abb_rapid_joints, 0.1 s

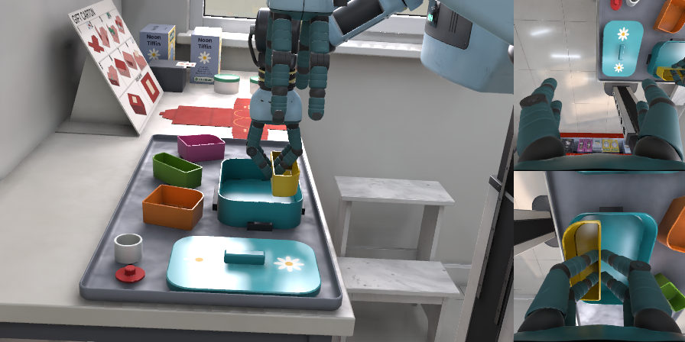R joints 52 16 -72 105 57 -104 80, 367 5 85, -3 0 -100, 100 -1 -3, 0, tips 19 -6 130, 19 7 131, -19 7 131, -19 -7 130. L joints 65 70 -44 124 -85 113 -38, 378 288 279, 0 0 -100, 0 -100 0, 112, tips 19 66 131, 19 -66 131, -19 -66 131, -19 66 131. Torso joints 780. Base. Camera 447 908 422, -6 -93 -36, -100 4 6
T_ROB_R: MoveAbsJ [52.2,16.1,-71.8,105.1,57.3,-103.6,79.9], vmax, fine, tool0;
T_ROB_R: g_MoveTo 0.0;
T_ROB_R: Set_thumb [18.6,-6.2,130.2];
T_ROB_R: Set_index [18.6,7.0,130.6];
T_ROB_R: Set_middle [-18.6,6.8,130.6];
T_ROB_R: Set_ring [-18.6,-6.5,130.4];
T_ROB_L: MoveAbsJ [64.6,70.1,-43.6,124.0,-84.5,113.1,-38.4], vmax, fine, tool0;
T_ROB_L: g_MoveTo 111.7;
T_ROB_L: Set_thumb [18.6,66.1,131.0];
T_ROB_L: Set_index [18.6,-66.1,131.0];
T_ROB_L: Set_middle [-18.6,-66.1,131.0];
T_ROB_L: Set_ring [-18.6,66.1,131.0];
Set_torso [780.4];
Set_base [0.0,0.0,0.0];

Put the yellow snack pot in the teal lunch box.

T_ROB_R: MoveAbsJ [51.9,15.9,-72.1,104.5,56.8,-103.2,80.1], vmax, fine, tool0;
T_ROB_R: Set_thumb [18.6,7.4,123.0];
T_ROB_R: Set_index [18.6,-14.8,118.2];
T_ROB_R: Set_middle [-18.6,-14.9,118.2];
T_ROB_R: Set_ring [-18.6,15.3,118.1];
Set_base [0.1,0.1,0.0];
